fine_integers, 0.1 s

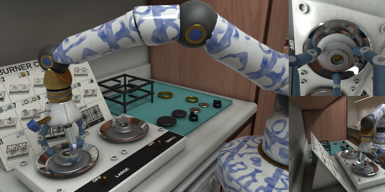R 513 386 82, 0 0 -100, 95 -30 0, 76, tips 0 -45 147, 40 23 147, -40 23 147. Base. Camera -45 715 472, 61 -71 -36, -76 -65 -2
51300,38629,8184,-25327,-18585,95,7557,0,-4520,14669,3995,2262,14699,-3994,2329,14654,0,0,0

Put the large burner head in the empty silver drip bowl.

51822,35645,10439,-25293,-18636,92,8353,0,-4993,14668,4373,2452,14698,-4338,2521,14654,-7,-17,-4
